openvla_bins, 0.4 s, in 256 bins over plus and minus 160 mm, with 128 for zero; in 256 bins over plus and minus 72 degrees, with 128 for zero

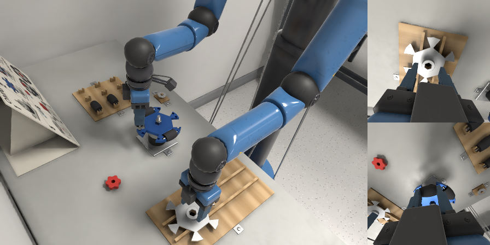R -135 -21 940, -11 69 71, -17 -72 67, 39. L 27 222 817, -12 69 71, -64 -60 48, 52. Base. Camera 796, 11 -69 -71

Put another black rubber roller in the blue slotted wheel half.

128 132 133 129 128 129 81 128 128 128 128 128 128 141 128 128 128
